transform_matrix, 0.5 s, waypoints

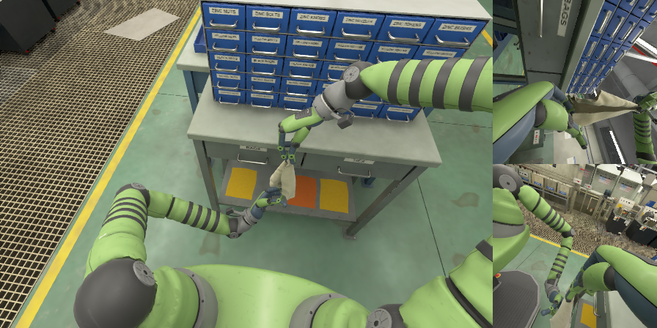R 450 -49 1013, -23 1 -97, 3 100 0, 0, tips 16 33 146, 14 46 146, 7 36 68. L 429 -62 817, -19 -68 71, -97 26 0, 19, tips 16 -17 147, 15 -66 144, 6 -36 77. Camera 44 11 1555, 56 9 -82, 15 -99 0
right matrix: -0.971 0.033 -0.235 0.450 0.032 0.999 0.009 -0.049 0.235 0.001 -0.972 1.013; gripper: 0.000; thumb: 0.016 0.033 0.146; index: 0.014 0.046 0.146; middle: 0.007 0.036 0.068
left matrix: 0.184 -0.965 -0.186 0.429 0.682 0.262 -0.683 -0.062 0.708 -0.002 0.706 0.817; gripper: 0.019; thumb: 0.016 -0.017 0.147; index: 0.015 -0.066 0.144; middle: 0.006 -0.036 0.077

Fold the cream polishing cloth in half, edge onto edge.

right thumb: 0.015 0.042 0.146; index: 0.016 0.034 0.140; middle: 0.007 0.036 0.067
left matrix: 0.184 -0.965 -0.189 0.430 0.681 0.264 -0.683 -0.058 0.708 -0.003 0.706 0.817; thumb: 0.015 -0.017 0.146; index: 0.015 -0.065 0.143; middle: 0.006 -0.036 0.078
